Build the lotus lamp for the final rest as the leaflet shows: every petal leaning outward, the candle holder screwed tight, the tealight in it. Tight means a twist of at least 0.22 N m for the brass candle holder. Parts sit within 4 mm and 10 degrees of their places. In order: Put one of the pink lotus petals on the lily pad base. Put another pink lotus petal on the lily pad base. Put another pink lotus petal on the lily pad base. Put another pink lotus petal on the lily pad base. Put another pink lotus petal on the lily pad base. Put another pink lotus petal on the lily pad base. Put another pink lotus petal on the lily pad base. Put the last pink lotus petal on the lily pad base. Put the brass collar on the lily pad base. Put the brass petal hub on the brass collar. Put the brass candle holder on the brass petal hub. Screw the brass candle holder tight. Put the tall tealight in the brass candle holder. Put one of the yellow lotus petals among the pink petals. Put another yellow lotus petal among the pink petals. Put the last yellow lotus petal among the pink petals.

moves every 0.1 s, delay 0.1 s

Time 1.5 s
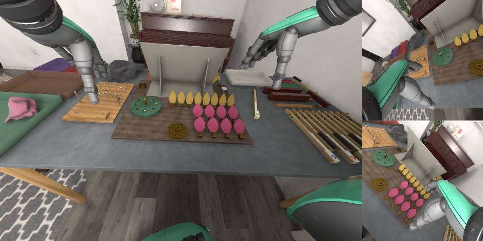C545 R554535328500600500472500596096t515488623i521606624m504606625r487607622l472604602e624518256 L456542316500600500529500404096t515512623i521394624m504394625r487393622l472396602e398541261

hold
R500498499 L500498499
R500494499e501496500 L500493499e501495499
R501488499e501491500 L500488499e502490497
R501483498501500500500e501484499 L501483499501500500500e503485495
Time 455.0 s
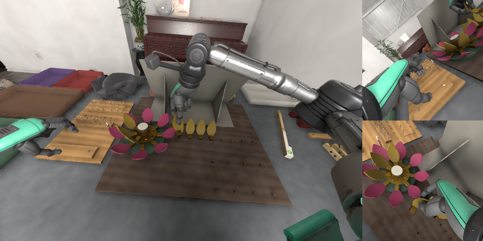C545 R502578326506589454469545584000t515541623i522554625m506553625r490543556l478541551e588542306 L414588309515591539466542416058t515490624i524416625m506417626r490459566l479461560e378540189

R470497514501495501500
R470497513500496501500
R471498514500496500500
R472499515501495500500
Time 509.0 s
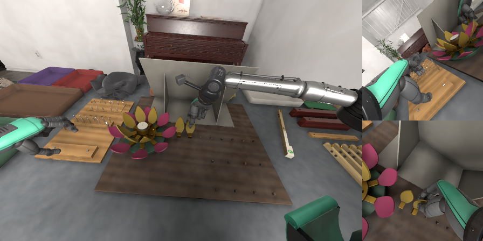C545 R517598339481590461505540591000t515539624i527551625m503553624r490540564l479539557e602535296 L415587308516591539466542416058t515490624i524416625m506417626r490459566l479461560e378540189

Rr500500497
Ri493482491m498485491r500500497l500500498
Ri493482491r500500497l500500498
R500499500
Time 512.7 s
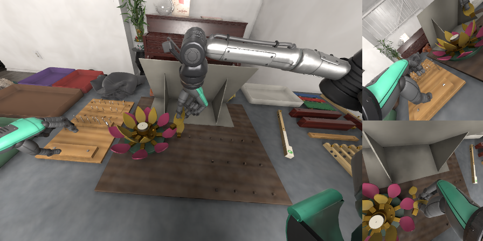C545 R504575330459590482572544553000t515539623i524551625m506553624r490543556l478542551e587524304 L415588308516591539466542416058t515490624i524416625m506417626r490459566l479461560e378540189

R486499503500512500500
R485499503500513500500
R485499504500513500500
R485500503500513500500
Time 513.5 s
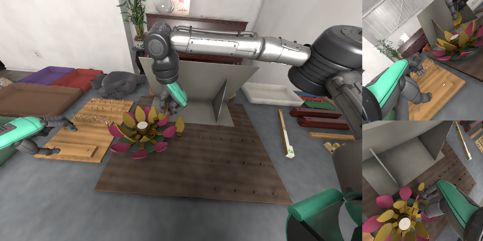C545 R490575333456590498587544523000t514539623i523551625m506553624r490543556l478542551e571521309 L415587308516591539466542416058t515490624i524416625m506417626r490459566l479461560e379540189

R496508501500504500500
R500506500
R500504499
R500501499
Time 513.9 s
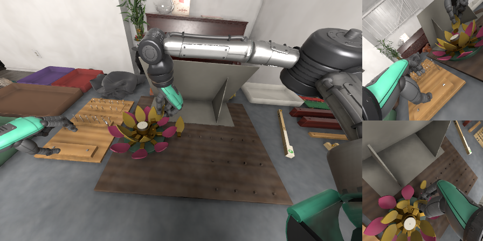C545 R489578334456590500588543520000t514539623i523551625m506553624r490543556l478542551e569522310 L415587308516591539466542416058t515490624i524416625m506417626r490459566l479461560e378540189

hold
hold
R500502500
R500505500
R500507499
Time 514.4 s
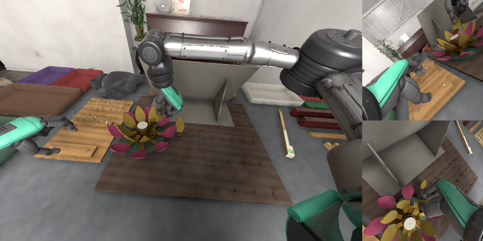C545 R489578333456590500588544520000t514539623i523551625m506553624r490543556l478542551e569523310 L415587308516591539466542416058t515490624i524416625m506417626r490459566l479461560e378540189

R501506499
R500506499
R500506500
R499506500
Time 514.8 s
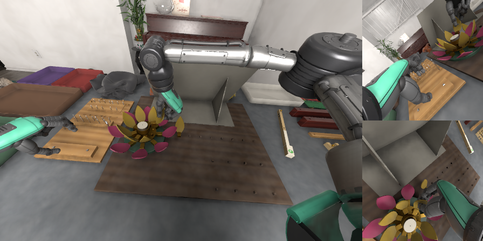C545 R489582333456590500588543520000t514539623i523551625m506553624r490543556l478542551e569524310 L415587308516591539466542416058t515490624i524416625m506417626r490459566l479461560e378540189

R499506499
R500506499
R500506500
hold
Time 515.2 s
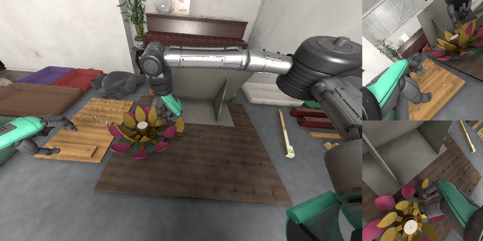C545 R488584333456590500588543520000t514539623i523551625m506553624r490543556l478542551e569525311 L415587308516591539466542416058t515490624i524416625m506417626r490459566l479461560e378540189

Ri495479489m499486492
hold
hold
R500501500
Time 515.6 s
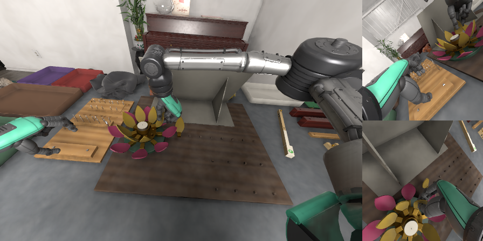C545 R488585333456590500588544520000t514539623i523551625m506553624r490543556l478542551e569526311 L415587308516591539466542416058t515490624i524416625m506417626r490459566l479461560e378540189

R500503500
R500504500e499498499
R500503500
R500502500
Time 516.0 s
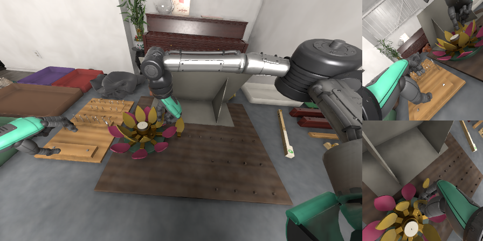C545 R488587334456590499588543520000t514539623i523551625m506553624r490543556l478542551e569526311 L415588308516591539466542416058t515490624i524416625m506417626r490459566l479461560e378540189

R500504500
R499502501
R500502501
R500501500
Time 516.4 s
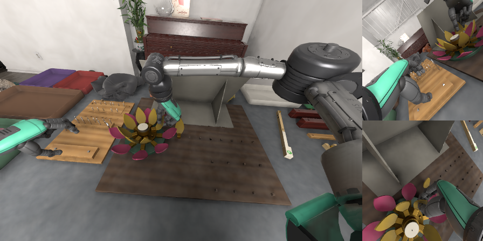C545 R488589334456590499588543520000t514539623i523551625m506553624r490543556l478542551e568527311 L414589309516591539466542416058t515490624i524416625m506417626r490459566l479461560e378540190

hold
hold
hold
R500500500
R500501499
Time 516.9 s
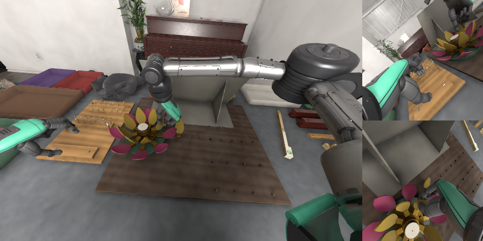C545 R488590334456590499588544520000t514539623i523551625m506553624r490543556l478542551e568528311 L414589309516591539466542416058t515490624i524416625m506417626r490459566l479461560e378540190

R500502499
hold
R501501500
R501502500
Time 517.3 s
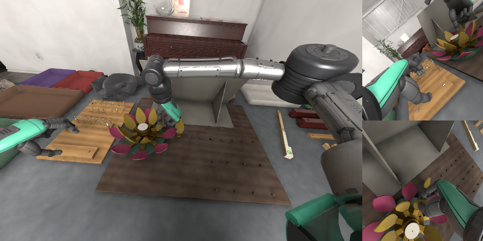C545 R488590334456590500588544520000t514539623i523551625m506553624r490543556l478542551e568528312 L414589309516591539466542416058t515490624i524416625m506417626r490459566l479461560e378540190

hold
hold
hold
Rt503516494i498489495m500492496
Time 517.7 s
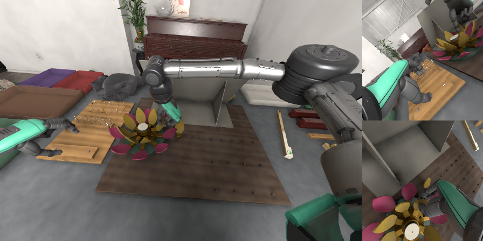C545 R488591334455590500588544520000t514539623i523551625m506553624r490543556l478542551e568528312 L414589309516591539466542416058t515490624i524416625m506417626r490459566l479461560e378540190

Rt500499500i500499500m500499500
Ri500501500m500501500
Rt500499500i499502500m500502500
Rt500499500i500502500m500502500
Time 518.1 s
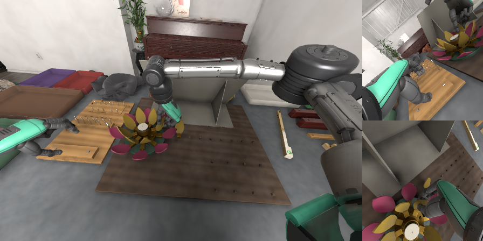C545 R488591334456590500588544520001t514537624i524552626m506554625r490543556l478542551e568528312 L414589309516591539466542416058t515490624i524416625m506417626r490459566l479461560e378540190

Rt500498500i500503500m500503500
Rt501491500i500511500m500508500r500498503l500499503
Ri500511500m500509500r500497504
Rt501495501r500498506l501498506
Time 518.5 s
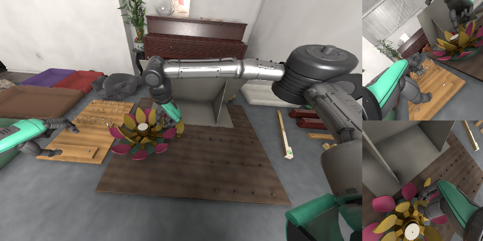C545 R488591334456590500588544520013t514532624i523560625m506560625r490542558l478541552e568528312 L414589309516591539466542416058t515490624i524416625m506417626r490459566l479461560e378540190

Rl500499503
Rl500500503
Rr500500502l500500502
Rr500500502
Rr500500502
Rr500500502l501500501
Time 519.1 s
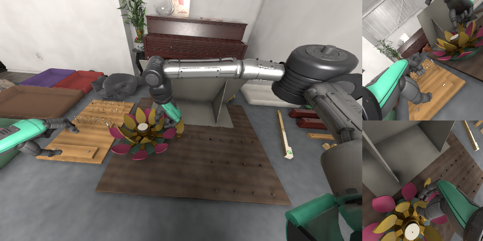C545 R488591334456590500588544520021t515529625i523565625m506565625r490540564l478540558e568528312 L414589309516591539466542416058t515490624i524416625m506417626r490459566l479461560e378540190

R500498500501499499500
R501495500503498498500
R502492500504496496500l500499501
R502489500506495494500
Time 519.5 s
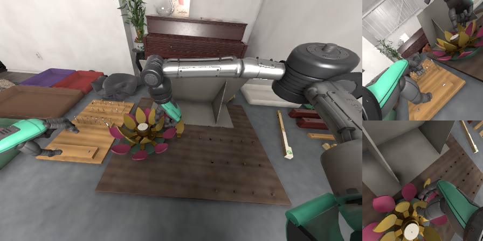C545 R488589334459591501588540525021t515529625i523565625m506565625r490540566l479540559e567527311 L414589309516591539466542416058t515490624i524416625m506417626r490459566l479461560e378540190

R502486500507495492500
R502485500506496491500
R502483500504497491500
R503481501503499493500
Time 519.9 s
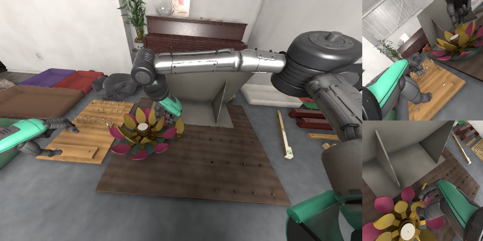C545 R490584335469595506590528533021t515529625i523565625m506565625r490540566l479539559e565523311 L414589309516591539466542416058t515490624i524416625m506417626r490459566l479461560e378540190

R503483501502500495500e495486497
R502488500e497487497
R501493500e499492498
hold
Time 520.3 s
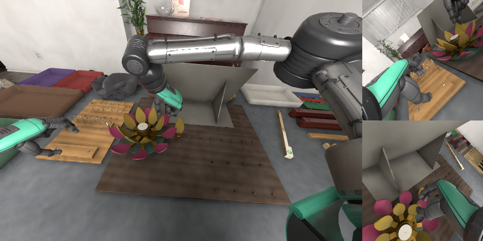C545 R491577335474596508592521534021t515529625i523565625m506565625r490540566l479539559e562517310 L415588308516591539466542416058t515490624i524416625m506417626r490459566l479461560e378540189

hold
hold
R502499500500496500500t500499500i500501500m501501500
R503498501499492500500
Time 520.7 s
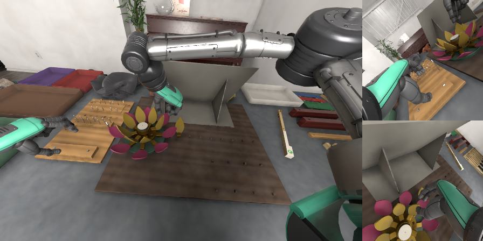C545 R491577335474596508591522534021t515529625i523565625m506565625r490540566l479539559e562516310 L415588308516591539466542416058t515490624i524416625m506417626r490459566l479461560e378540189

R505496502499488499500m500501500
R507495502499485499500
R507495502498483499500
R507496503498483499500
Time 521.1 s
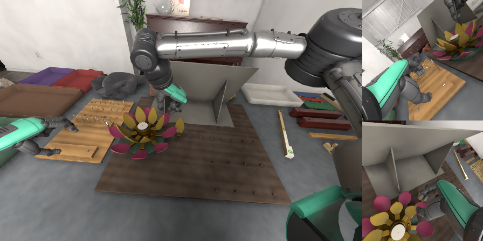C545 R493575335474597501583521551023t515528625i523566626m506566625r490540566l479539559e567516309 L415588308516591539466542416058t515490624i524416625m506417626r490459566l479461560e378540189

R507498503498483498500
R507500503498483498500e513498496
R506501504499483498500
R507502504499483498500
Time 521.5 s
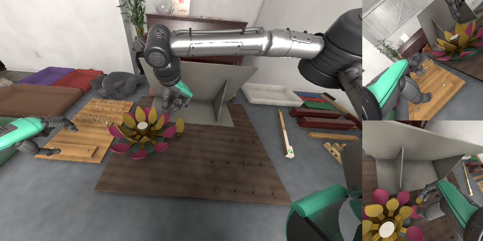C545 R497574336479597491566521572023t515528625i523566626m506566625r490540566l479539559e574515307 L415587308516591539466542416058t515490624i524416625m506417626r490459566l479461560e378540189

R507502504499483498500
R507503503499483498500
R507504503499483498500
R506504504498483498500
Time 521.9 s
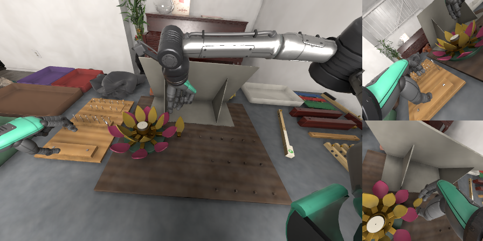C545 R500575337484598485548521585023t515528625i523566626m506566625r490540566l479539559e578517306 L415587308516591539466542416058t515490624i524416625m506417626r490459566l479461560e378540189

R506503504498483498500
R507502504499483498500e512501496
R507503504499483498500e512501495
R507506504499483498500e511503496
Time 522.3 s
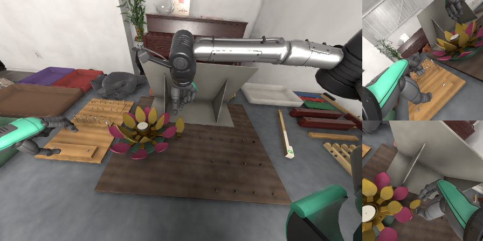C545 R503577339492598480525522594023t515528625i523566626m506566625r490540566l479539559e583520305 L415588308516591539466542416058t515490624i524416625m506417626r490459566l479461560e378541189

R507514506499485498500
R507516508500488499500
R504515508500493500500
R501512506
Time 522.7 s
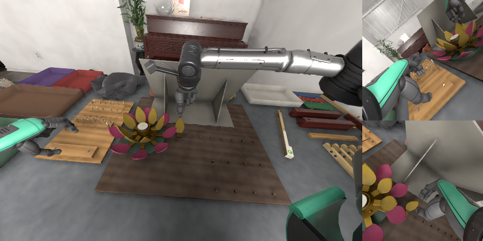C545 R506583342499597478506522597023t515528625i523566626m506566625r490540566l479539559e587522304 L415588308516591539466542416058t515490624i524416625m506417626r490459566l479461560e378540189

R500507503
hold
hold
hold
R500503499
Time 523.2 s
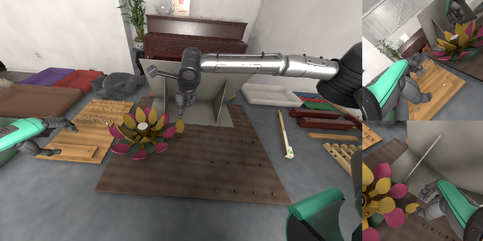C545 R506586343499597478505522597023t515528625i523566626m506566625r490540566l479539559e587524304 L415588308516591539466542416058t515490624i524416625m506417626r490459566l479461560e378540189

R500507499499500500500
R500511498497500500500
R501515497496500500500
R501516497493500500500
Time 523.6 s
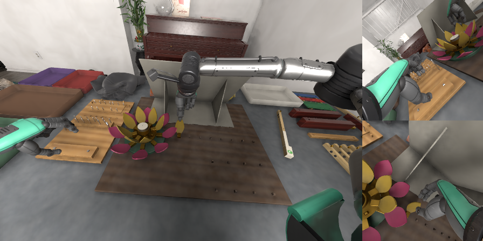C545 R506589343499597475505525597023t515528625i523566626m506566625r490540566l479539559e587525305 L415588308516591539466542416058t515490624i524416625m506417626r490459566l479461560e378540189

R501516497491500500500
R500515497491500501500
R499514496492500501500e497504502
R500510497494500500500
